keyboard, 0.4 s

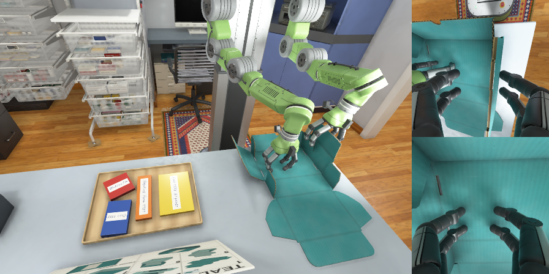R 309 603 542, 0 100 -1, 98 1 18, 48, tips 18 -33 146, 18 31 145, -18 25 145, -18 -32 145. L 459 515 589, -25 97 -5, 95 26 17, 66, tips 18 39 143, 18 -43 145, -18 -44 144, -18 44 148. Base. Camera 1500, 3 65 76, 100 -5 0

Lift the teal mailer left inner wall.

R> w1 x1 thumb 0 -1 0 index 0 1 1 middle 0 1 0 ring 0 -2 1 L> a13 r4 s2 z20 thumb 0 13 4 index 0 -10 2 middle 0 -9 2 ring 0 8 0
